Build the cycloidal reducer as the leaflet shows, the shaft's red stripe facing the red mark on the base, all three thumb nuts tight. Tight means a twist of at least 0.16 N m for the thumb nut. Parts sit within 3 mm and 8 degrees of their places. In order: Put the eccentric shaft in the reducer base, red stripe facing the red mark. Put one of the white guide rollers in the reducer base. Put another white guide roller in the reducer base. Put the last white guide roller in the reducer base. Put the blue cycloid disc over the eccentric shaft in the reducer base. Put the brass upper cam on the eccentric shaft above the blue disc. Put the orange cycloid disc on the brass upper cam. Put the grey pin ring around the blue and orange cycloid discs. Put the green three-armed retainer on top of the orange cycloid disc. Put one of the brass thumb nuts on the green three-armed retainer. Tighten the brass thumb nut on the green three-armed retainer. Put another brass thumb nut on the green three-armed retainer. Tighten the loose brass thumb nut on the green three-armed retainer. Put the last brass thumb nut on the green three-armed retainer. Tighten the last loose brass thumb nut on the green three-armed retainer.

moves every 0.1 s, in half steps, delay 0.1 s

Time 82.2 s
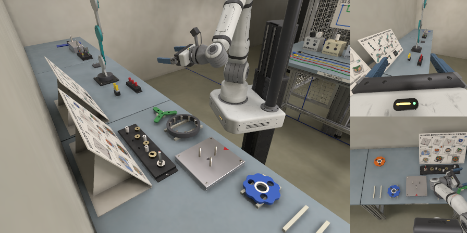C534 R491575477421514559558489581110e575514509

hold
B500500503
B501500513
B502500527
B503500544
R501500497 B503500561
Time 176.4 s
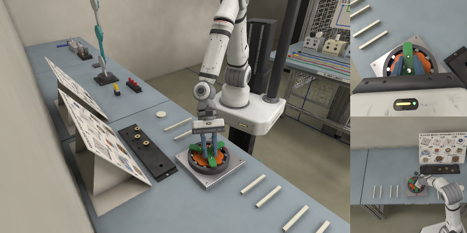C534 R528642388505579438400500492024e557522472

R501510502500500500500
R498508501
hold
hold
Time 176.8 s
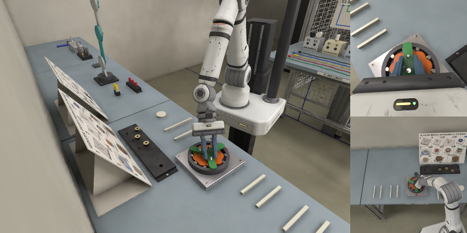C534 R528643388505578438400500493024e556523471

R501500502500500500514
R501500502500500500507
hold
R500500500
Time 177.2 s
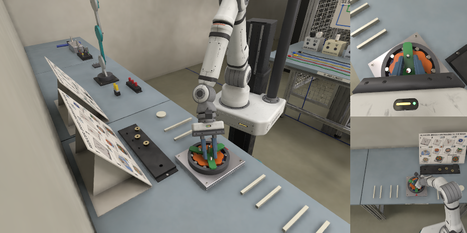C534 R528643388505578438400500493031e556523471

hold
hold
R500496500
R500472500
R498446501501500502503
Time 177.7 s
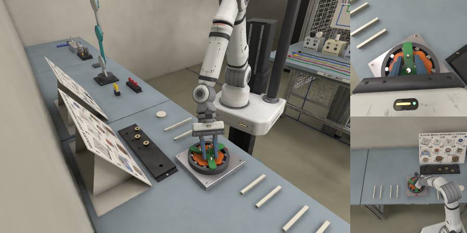C534 R528643388505579438400500493031e557522472

R486430509504494503500
R473428517510490502500
R448446526516484501500
R429472537523478502500
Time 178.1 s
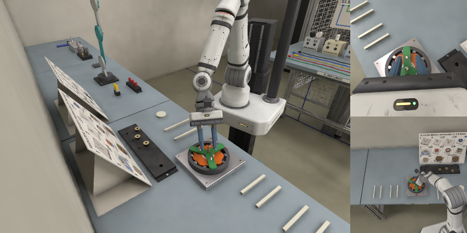C534 R524629390507581442401499488034e560519481

R415494546527474505500
R412502548528474507500
R416504548528474509500
R415504546527474510500
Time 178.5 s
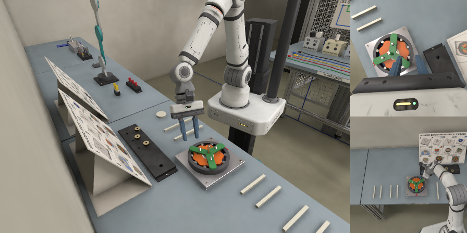C534 R505627400512592462405499468034e552521478

R413504545525474511500
R411502546526472512500
R413502545526472514500
R412502543525474515500
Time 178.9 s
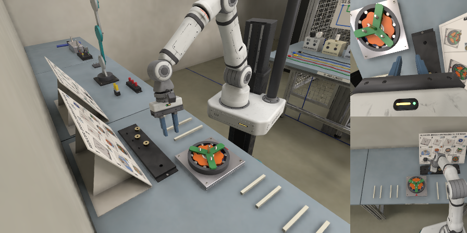C534 R487628410510598481413499450034e543526475

R410508544523474516500
R410516544523474516500
R430542535518478514500
R455570521511486510500
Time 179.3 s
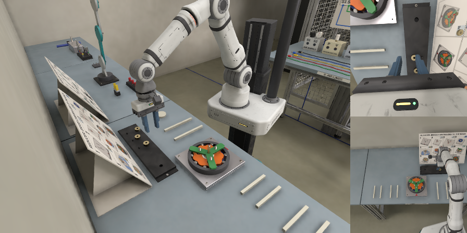C534 R471630418503600496422500437034e534531471

R478576510507492506500
R493562503
R500536500
hold
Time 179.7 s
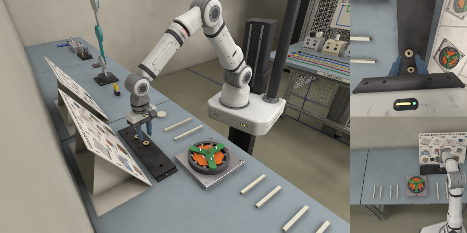C534 R466644420500600500426500433034e529535468

hold
hold
R499512498
R498526496
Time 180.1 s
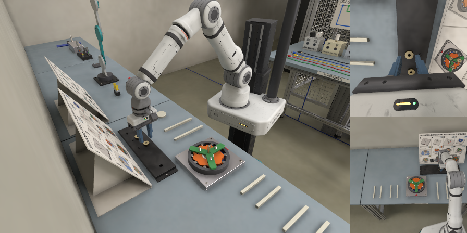C534 R466645420499600500425500433034e529536468

R499532498
R500526500
hold
R500504500
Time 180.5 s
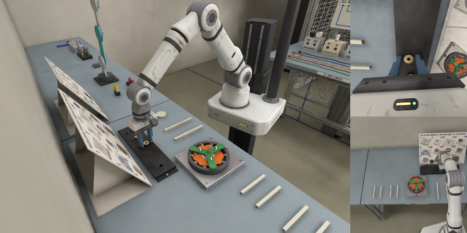C534 R466650419500600500425500433034e527538466

hold
R500500500500500500476
hold
hold
hold
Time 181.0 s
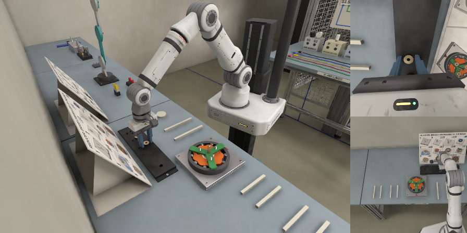C534 R466650419499600500425500433025e527538466

hold
hold
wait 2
R504474500500494500500
R512450497500482500500
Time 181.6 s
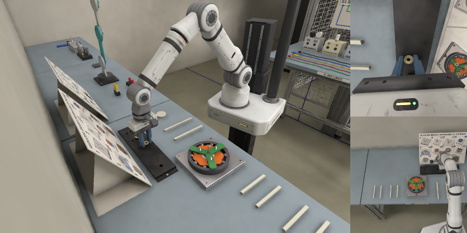C534 R466649419500600500426500432024e527537466

R536450488500450500500
R559470479500416500500
R569484472500398500500
R571486473500396500500
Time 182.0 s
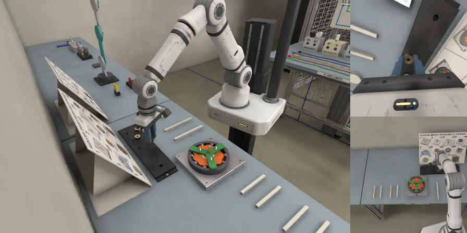C534 R477642415499600500469499405024e535532468

R571486473502396499500
R571486473502394499500
R571486473500394500500
R571486473500396500500
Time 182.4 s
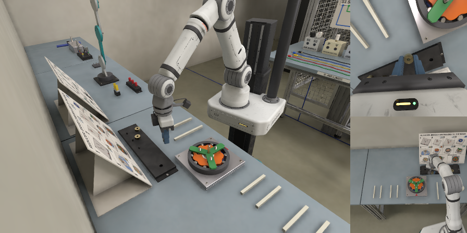C534 R491639410499600500543500410024e544528468

R571486473500396500500
R571486473502394499500
R571486473500394500500
R572486475500396500500
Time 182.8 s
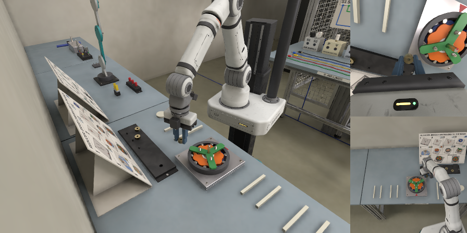C534 R506636404499600500593500464024e551525468

R568488475500400500500
R561490478500408500500
R543504484500434500500
R526514490500460500500
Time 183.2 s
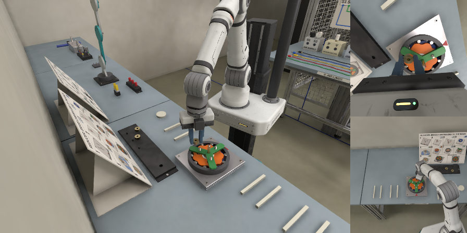C534 R518635400499600499597501526024e557524468

R511514495500482500500
hold
hold
hold
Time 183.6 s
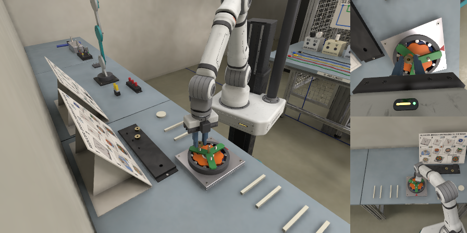C534 R520637400499600499594501533024e557524467

R500500500
R501502497
R501504497
R501508497
R500508500
R500508500
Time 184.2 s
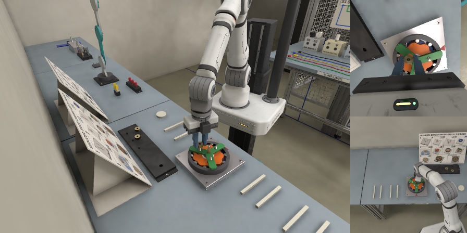C534 R520638399500600499594501533024e557525466

R500508500
R500512500
R500516500
hold
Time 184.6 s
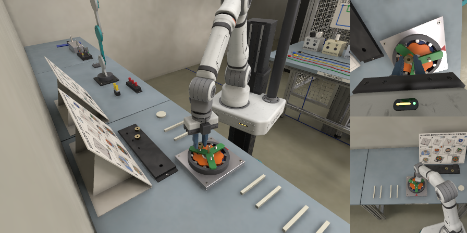C534 R520639399499600499594501533024e556525465

R501498502
hold
hold
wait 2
R501498502500506500500
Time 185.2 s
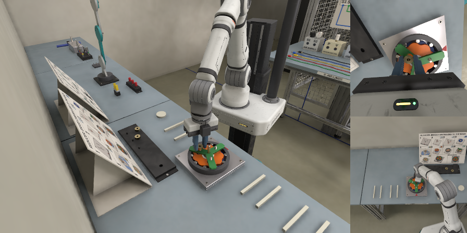C534 R520640399500600499594501533024e556525465

R501498502500542500500
R501498502499580498500
R501498502499600498500
R501498502499604498500
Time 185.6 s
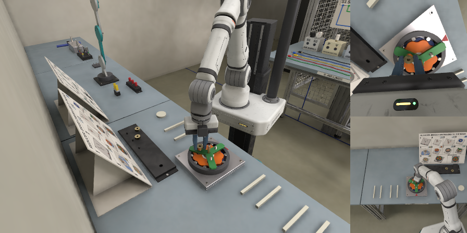C534 R520640399499600499598501479024e556525465

R501498502499604498500
R503498501499604498500
R503496501499604498500
R503496501498604496500
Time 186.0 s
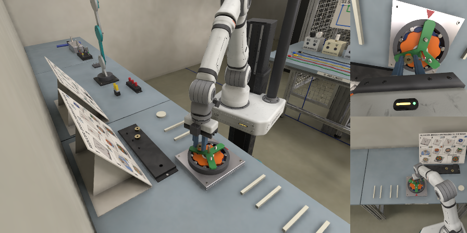C534 R520640399499600500565501424024e556525465

R503496501498604496500
R503496501496606497500
R504496500497606499500
R504496498497604499500
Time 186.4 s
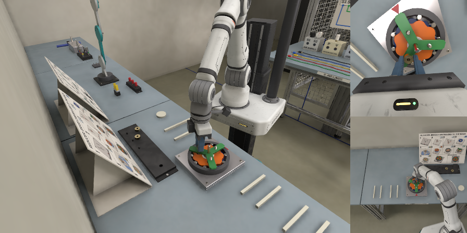C534 R520640399499600500488500401024e556525465

R504496498496604497500
R504494498496604497500
R504494498496604497500
R503494496497604499500
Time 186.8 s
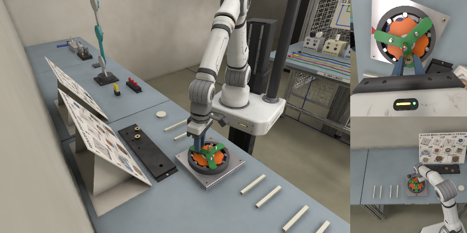C534 R520640399500600500431500428024e556525465

R503494496497606499500
R503494496497606499500
R503494496497604499500
R503494496497598499515
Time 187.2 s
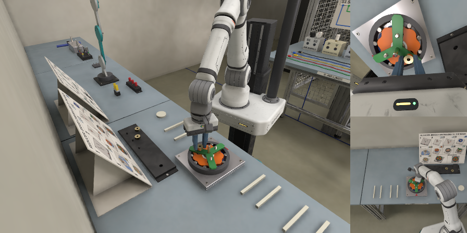C534 R520640399500600500400500494024e556525465

R501494497497564499505
hold
hold
hold
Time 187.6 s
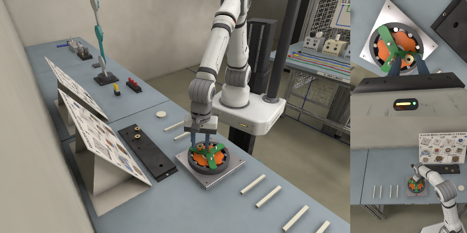C534 R520639399500600499402500521029e556525465

hold
hold
R500498500500502500500
hold
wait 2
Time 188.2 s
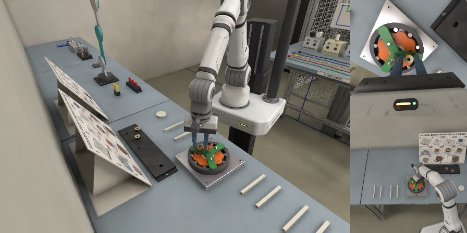C534 R520639399500600499402500522029e556525465

R500500500500454500500
R500500500501408502500
R500500500501388502500
R500500500501386502500
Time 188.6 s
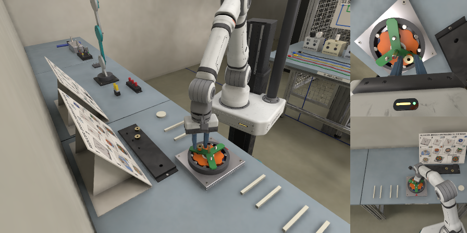C534 R520639399499600499404499472029e556525465

R500500500501386502500
R500500500500386500500
R500500500500386500500
R500500500501386502500
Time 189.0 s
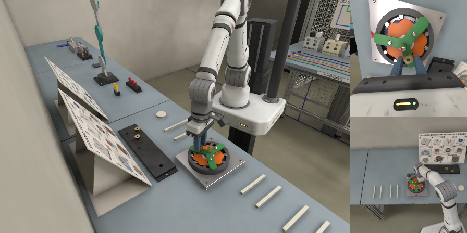C534 R520639399500600499455499411029e556525465

R500500500501386502500
R502500499501386502500
R500500500501386502500
R500500500501386502500
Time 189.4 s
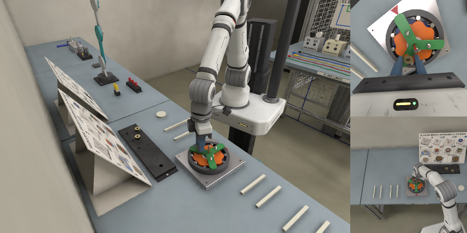C534 R520639399499600499535499406029e556525465

R500500500501386502500
R500500500501386502500
R501500502503386501500
R501500502503386501500
